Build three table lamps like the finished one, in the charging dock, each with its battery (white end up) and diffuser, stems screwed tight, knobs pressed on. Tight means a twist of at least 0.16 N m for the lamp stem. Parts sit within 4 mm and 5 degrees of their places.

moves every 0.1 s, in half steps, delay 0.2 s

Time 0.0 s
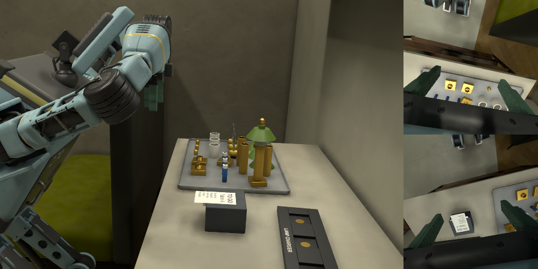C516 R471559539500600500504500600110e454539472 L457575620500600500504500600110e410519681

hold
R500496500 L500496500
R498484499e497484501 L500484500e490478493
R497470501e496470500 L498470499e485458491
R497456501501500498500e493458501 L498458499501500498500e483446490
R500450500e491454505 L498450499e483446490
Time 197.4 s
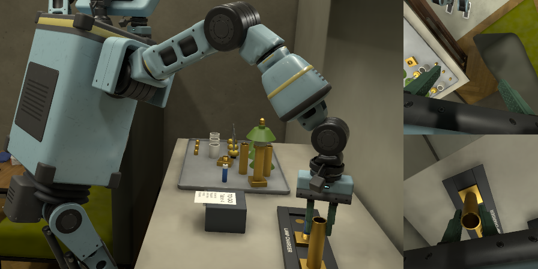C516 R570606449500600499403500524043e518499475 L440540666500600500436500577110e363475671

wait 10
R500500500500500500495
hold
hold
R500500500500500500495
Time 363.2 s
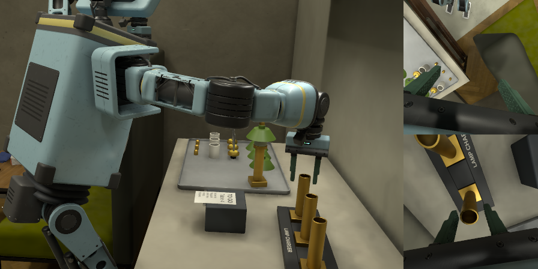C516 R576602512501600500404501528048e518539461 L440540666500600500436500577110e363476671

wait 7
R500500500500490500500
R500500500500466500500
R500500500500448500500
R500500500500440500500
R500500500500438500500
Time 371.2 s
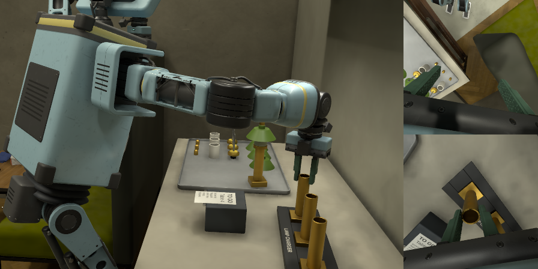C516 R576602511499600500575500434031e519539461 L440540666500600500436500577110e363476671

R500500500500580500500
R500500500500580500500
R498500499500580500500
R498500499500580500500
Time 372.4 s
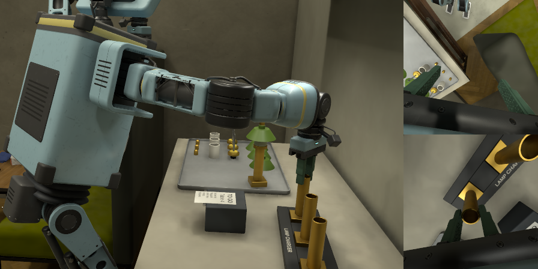C516 R576602511500600501419501442031e518539461 L440540666500600500436500577110e363476671

R500500500500580500500
R500500500500580500500
R500500500500580500500
R500500500500568500500
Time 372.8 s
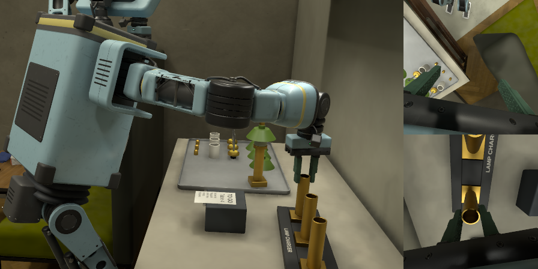C516 R576602511501600500400501497031e518539461 L440540666500600500436500577110e363476671

R500500500500536500500
hold
hold
R500500500500500500517
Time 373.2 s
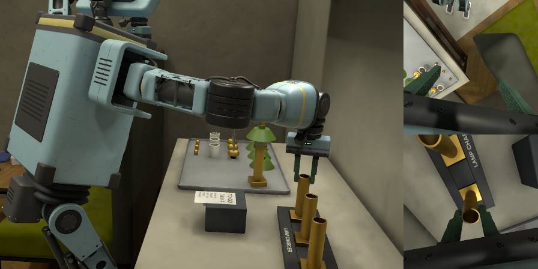C516 R576602511501600500404501528031e518539461 L440540666500600500436500577110e363476671

hold
hold
hold
hold
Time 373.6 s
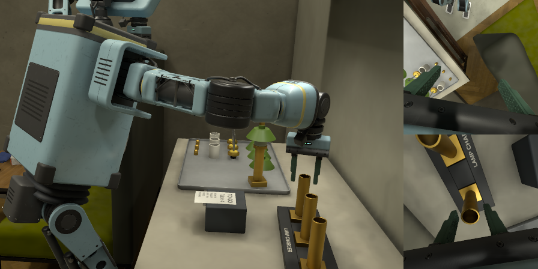C516 R576602511501600500404501528048e518539461 L440540666500600500436500577110e363476671

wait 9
R500500500500490500500
R500500500500466500500
R500500500500448500500
R500500500500438500500
R500500500500438500500
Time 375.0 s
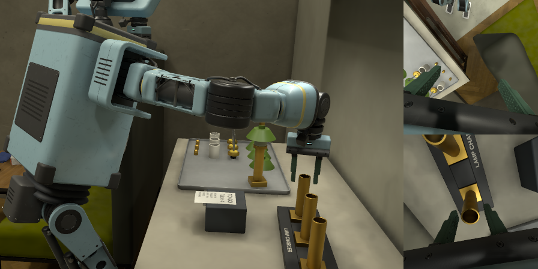C516 R576602511501600500401501512048e518539461 L440540666500600500436500577110e363476671

R500500500500438500500
R500500500500438500500
R500500500500438500500
R500500500500438500500
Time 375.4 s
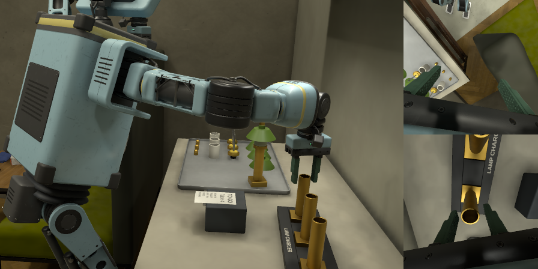C516 R576602511500600500406501466048e518539461 L440540666500600500436500577110e363476671

R500500500500438500500
R499500502500438500500
R499500502500438500500
R500500500500440500500
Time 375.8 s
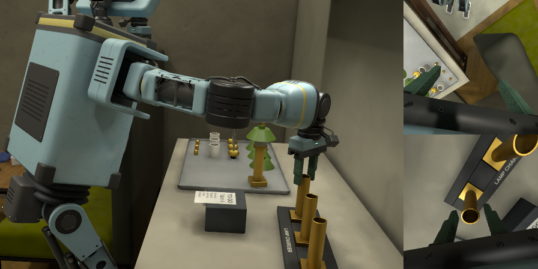C516 R576602511500600501431500427048e518539461 L440540666500600500436500577110e363476671

R500500500500438500500
R500500500500438500500
R500500500500438500500
R501500498500438500500
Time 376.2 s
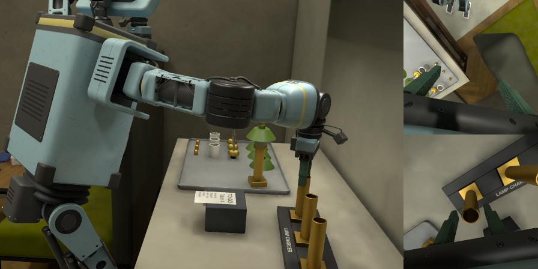C516 R576602512500600501471500404048e518539461 L440540666500600500436500577110e363476671

R501500498500438500500
R500500500500438500500
R500500500500440500500
R500500500499438502500
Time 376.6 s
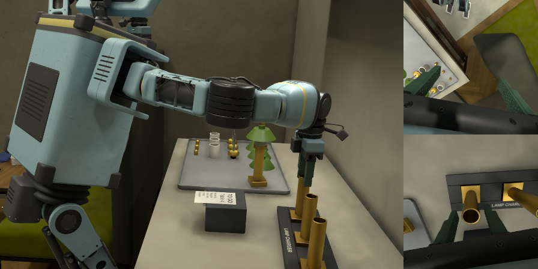C516 R576602511500600500517501401048e519539461 L440540666500600500436500577110e363476671

R500500500499438502500
R500500500500438500500
R500500500501438498500
R498500499500438500500
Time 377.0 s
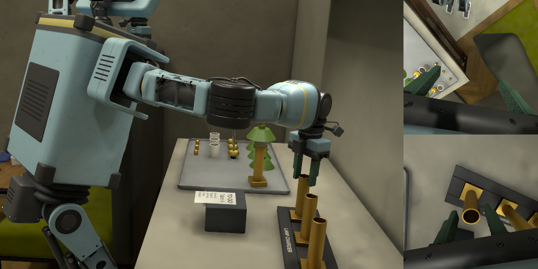C516 R576602511499600500559501419048e519539462 L440540666500600500436500577110e363476671

R498500499500438500500
R500500500500438500500
R500500500500448500500
R500500500500472500500
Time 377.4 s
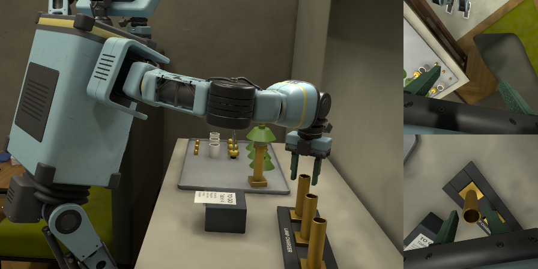C516 R576602511499600499589500455048e519539461 L440540666500600500436500577110e363476671

hold
hold
hold
hold
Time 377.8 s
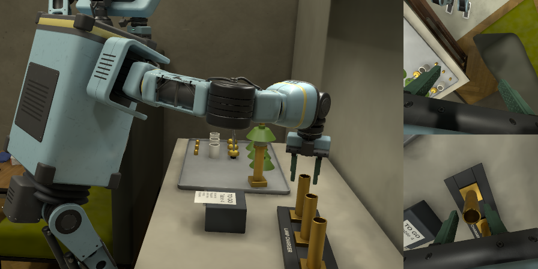C516 R576602511499600499596500472048e519539461 L440540666500600500436500577110e363476671

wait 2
R502500501500500500496
hold
R500500500500500500496
hold
R500500500500500500496
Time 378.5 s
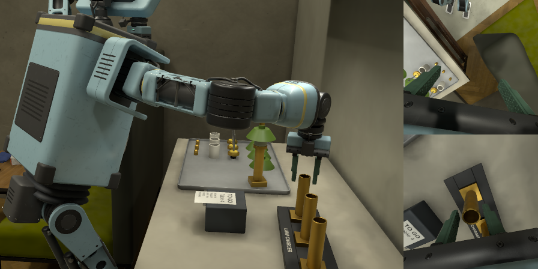C516 R577602511499600499596500472041e519539461 L440540666500600500436500577110e363476671

hold
R500500500500500500496
hold
R500500500500500500496
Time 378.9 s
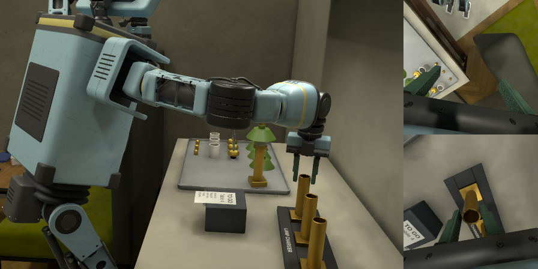C516 R576602511499600499596500472033e519539461 L440540666500600500436500577110e363476671

hold
hold
hold
R500500500500500500496
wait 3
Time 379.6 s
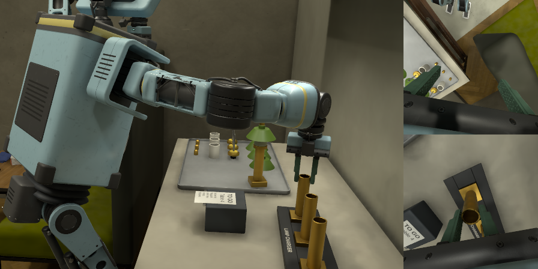C516 R577602511499600499596500472031e519539462 L440540666500600500436500577110e363476671

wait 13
R498500499500512500500
R498500499500542500500
R498500499500570500500
R500500500500580500500
R500500500500580500500
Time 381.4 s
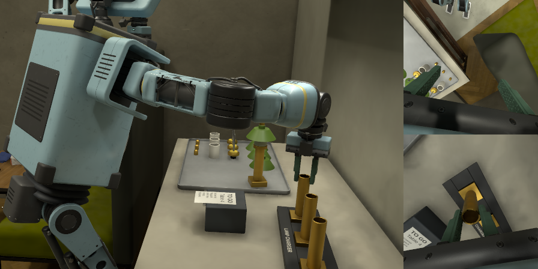C516 R577602511500600500584500446031e519539461 L440540666500600500436500577110e363476671

R500500500500580500500
R500500500500580500500
R500500500500580500500
R498500499500580500500
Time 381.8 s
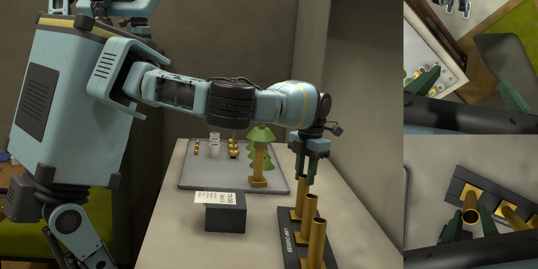C516 R577602511499600500539500408031e519539461 L440540666500600500436500577110e363476671

R498500499500580500500
R498500499500580500500
R500500500500580500500
R500500500500580500500
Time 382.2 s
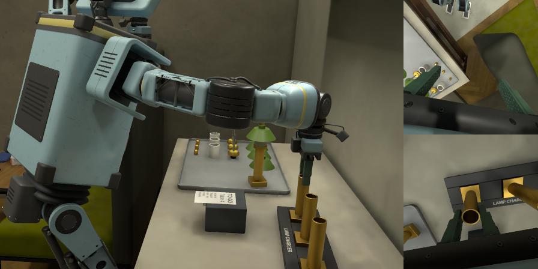C516 R576602511500600501480501402031e518539461 L440540666500600500436500577110e363476671

R500500500499580502500
R500500500500580500500
R500500500500580500500
R500500500500580500500
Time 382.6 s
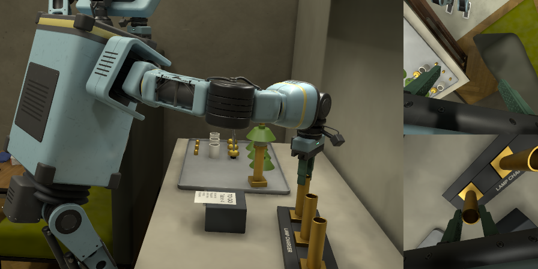C516 R576602511500600501428501430031e518539461 L440540666500600500436500577110e363476671

R500500500500580500500
R499500502500580500500
R499500502500578500500
R499500502500580500500
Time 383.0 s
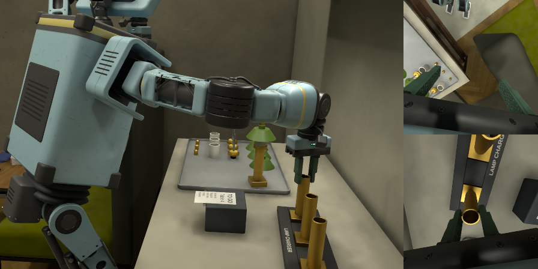C516 R576602511501600501402501483031e518539461 L440540666500600500436500577110e363476671

R500500500500568500500
R500500500500538500500
hold
hold
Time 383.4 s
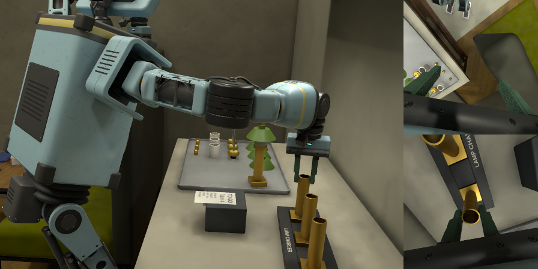C516 R576602511501600500404501528031e518539461 L440540666500600500436500577110e363476671

R500500500500500500517
hold
hold
hold
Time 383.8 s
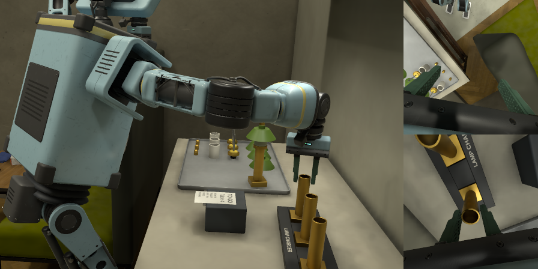C516 R576602511501600501404501529048e518539461 L440540666500600500436500577110e363476671

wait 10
R500500500500490500500
R500500500500466500500
R500500500500448500500
R500500500500440500500
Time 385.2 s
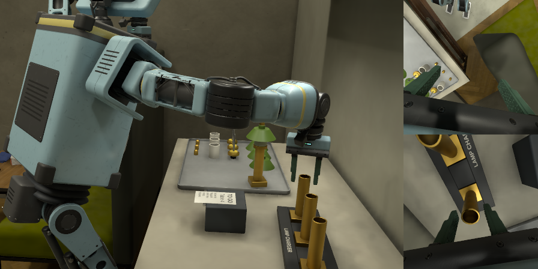C516 R576602511501600500403501523048e518539461 L440540666500600500436500577110e363476671

R500500500500438500500
R500500500500438500500
R500500500500438500500
R500500500500438500500
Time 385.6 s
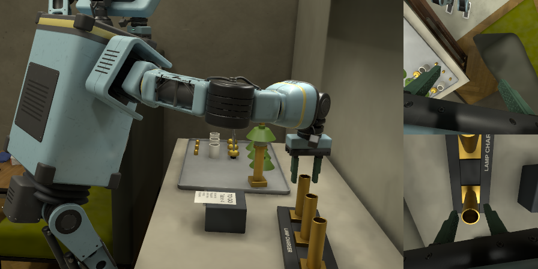C516 R576602511501600501402501478048e518539461 L440540666500600500436500577110e363476671

R500500500500438500500
R500500500500438500500
R499500502500438500500
R499500502500438500500
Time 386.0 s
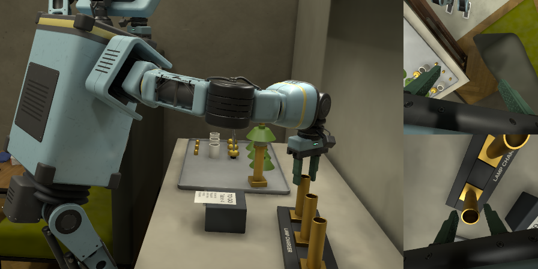C516 R576602511500600501423501437048e518539461 L440540666500600500436500577110e363476671

R500500500500438500500
R501500498500438500500
R500500500500438500500
R500500500500438500500
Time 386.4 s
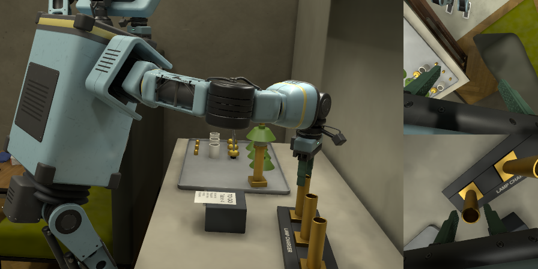C516 R576602511500600501459501409048e518539461 L440540666500600500436500577110e363476671

R500500500500438500500
R500500500500438500500
R498500499500438500500
R499500497500438500500
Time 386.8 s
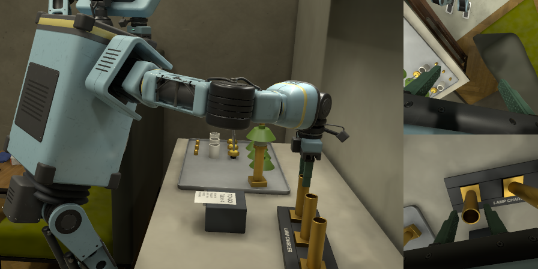C516 R576602511499600501505501400048e519539461 L440540666500600500436500577110e363476671

R501500498500438500500
R500500500500438500500
R500500500500438500500
R500500500500438500500
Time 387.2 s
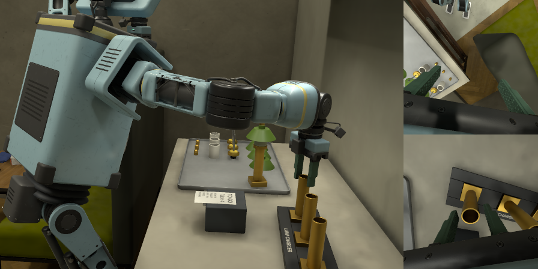C516 R576602511499600500549501413048e519539461 L440540666500600500436500577110e363476671

R500500500500438500500
R500500500500438500500
R500500500500438500500
R500500500500448500500
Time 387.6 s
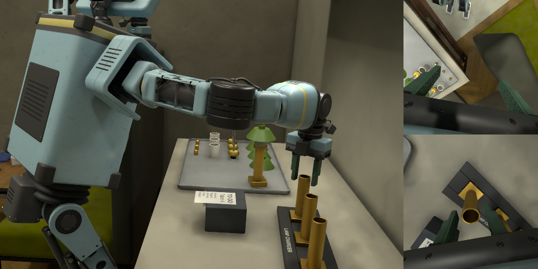C516 R576602511499600500583501444048e519539461 L440540666500600500436500577110e363476671

R500500500500472500500
hold
hold
hold
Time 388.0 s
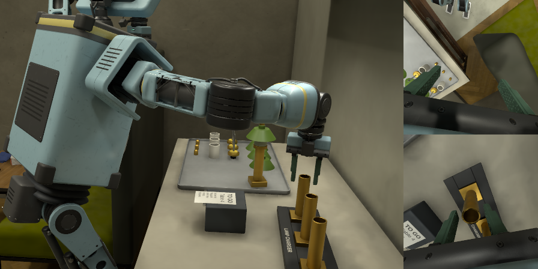C516 R576602511499600499596501472048e519539461 L440540666500600500436500577110e363476671

hold
hold
hold
R500500500500500500496
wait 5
R500500500500500500496
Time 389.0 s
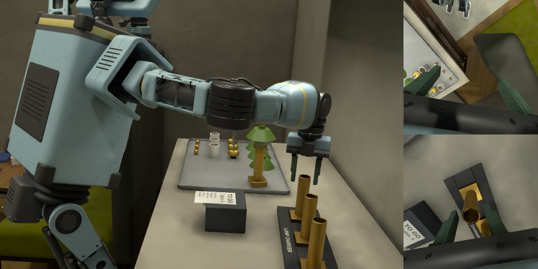C516 R576602511499600499596501471044e519540461 L440540666500600500436500577110e363476671

hold
R500500500500500500496
hold
R500500500500500500496
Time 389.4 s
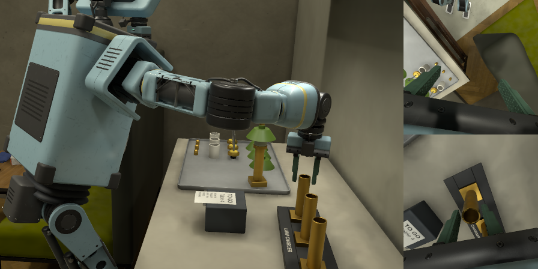C516 R576602511499600499596501471036e519540461 L440540666500600500436500577110e363476671

hold
R500500500500500500496
hold
R500500500500500500496
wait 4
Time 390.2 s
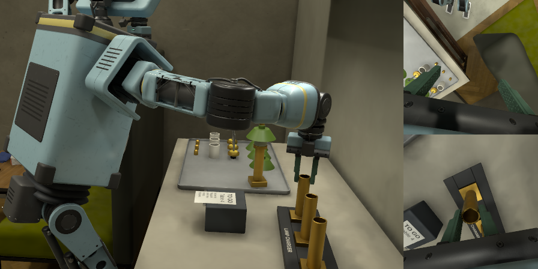C516 R577602511499600499596501471031e519540461 L440540666500600500436500577110e363476671

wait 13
R499500502500512500500
R499500502500542500500
R500500500500568500500
R500500500500580500500
R500500500500580500500
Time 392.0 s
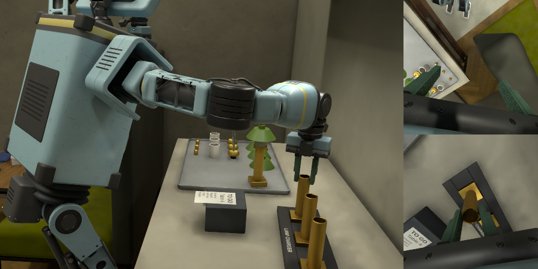C516 R577602511499600500584501446031e519540461 L440540666500600500436500577110e363476671

R500500500500580500500
R500500500500580500500
R500500500500580500500
R500500500500580500500
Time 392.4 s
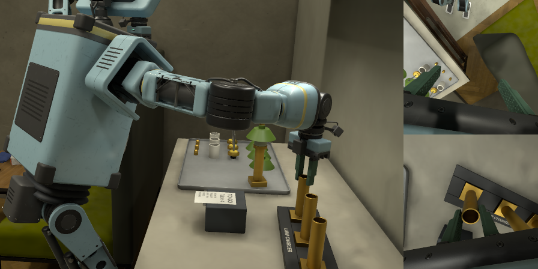C516 R576602511499600500539501408031e519539461 L440540666500600500436500577110e363476671

R500500500500580500500
R500500500500580500500
R500500500500580500500
R500500500500580500500
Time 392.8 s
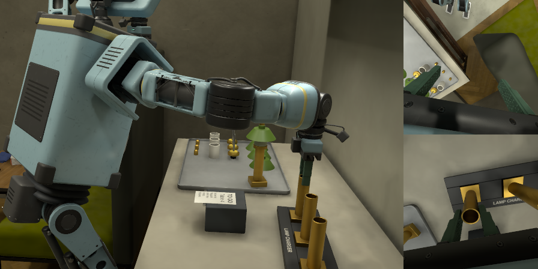C516 R576602511499600501480501402031e518539461 L440540666500600500436500577110e363476671

R500500500500580500500
R500500500500580500500
R500500500500580500500
R500500500500578500500
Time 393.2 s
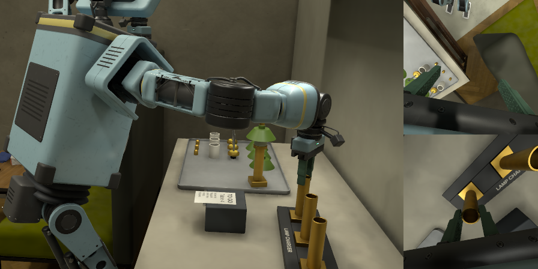C516 R576602511500600501428501431031e518539461 L440540666500600500436500577110e363476671

R500500500500580500500
R500500500500582500500
R500500500500580500500
R500500500500578500500
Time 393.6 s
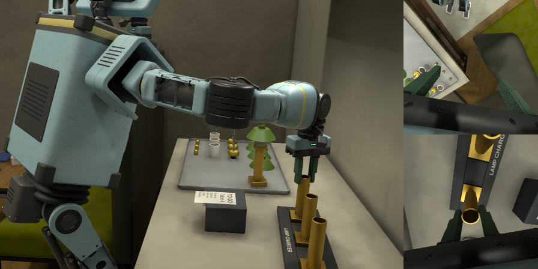C516 R576602511501600501401501483031e518539461 L440540666500600500436500577110e363476671

R500500500500568500500
R500500500500538500500
hold
hold
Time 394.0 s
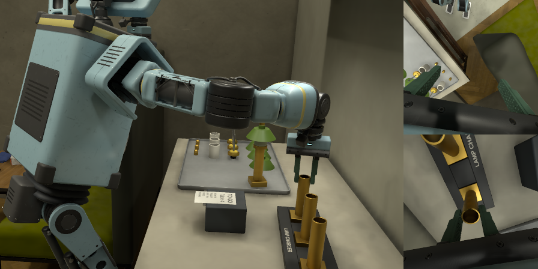C516 R577603512501600501404501528031e518539461 L440540666500600500436500577110e363476671

R500500500500500500517
hold
hold
hold
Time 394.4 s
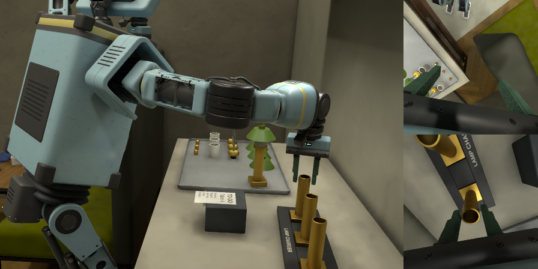C516 R577603511501600501404501529048e518539461 L440540666500600500436500577110e363476671

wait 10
R500500500500490500500
R500500500500466500500
R500500500500448500500
R500500500500440500500
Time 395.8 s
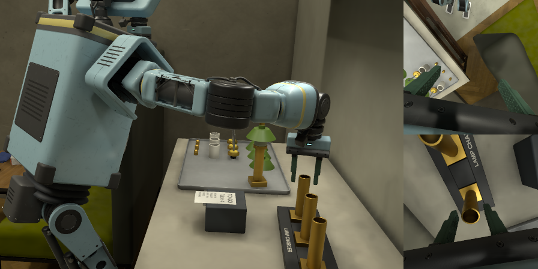C516 R577603512501600501402501518048e518539461 L440540666500600500436500577110e363476671

R500500500500438500500
R500500500500438500500
R500500500500438500500
R500500500500438500500
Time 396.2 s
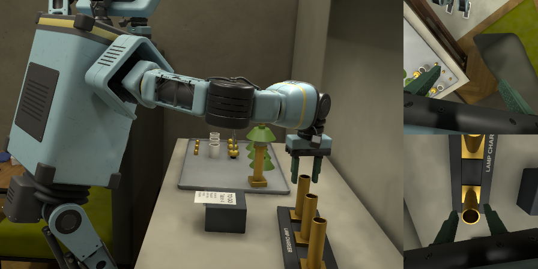C516 R577602511500600501404501473048e518539461 L440540666500600500436500577110e363476671

R500500500500438500500
R500500500500438500500
R498500499500438500500
R498500499500436500500
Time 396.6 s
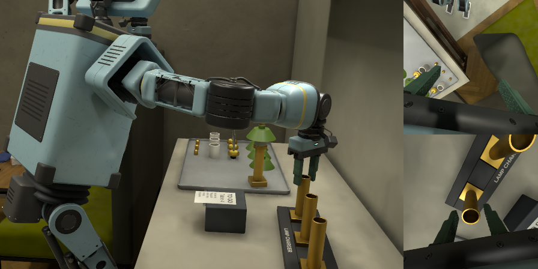C516 R577602511500600501426501433048e518539461 L440540666500600500436500577110e363476671

R500500500500438500500
R500500500500440500500
R500500500500438500500
R500500500500436500500
